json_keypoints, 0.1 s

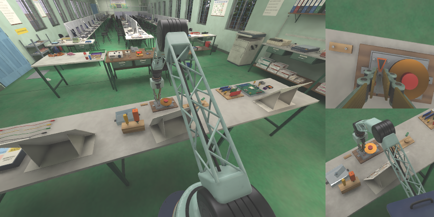R 967 -34 83, 0 0 -100, 2 -100 0, 17. Camera 60 186 810, 70 -21 -68, -29 -96 0
{"arm": {"points": [967.1, -33.8, 203.0, 966.6, -15.9, 83.0, 967.2, -52.6, 83.1]}}

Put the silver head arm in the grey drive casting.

{"arm": {"points": [967.6, -32.4, 201.1, 967.2, -22.8, 81.0, 967.5, -42.8, 81.1]}}
